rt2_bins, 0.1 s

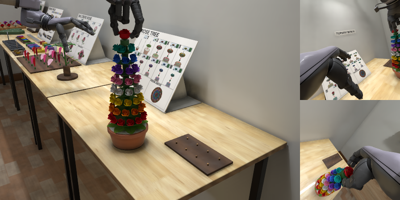R 490 -363 345, -1 0 -100, 39 -92 0, 46, tips 15 16 124, 23 76 125, 5 76 125, -12 42 62, -27 38 58. L 497 35 258, 31 -59 -75, -76 32 -56, 96, tips 15 12 123, 26 -105 124, 5 -106 125, -16 -106 122, -40 -102 103. Base. Camera 118 -1032 468, 52 76 -39, 83 -56 0

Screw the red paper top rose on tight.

0 128 128 128 128 128 151 136 128 128 128 128 128 128 128 128 128 128 128 128 128 128 128 128 128 128 128 128 128 0 128 128 128 128 128 128 128 128 128 128 128 128 128 128 128 128 128 128
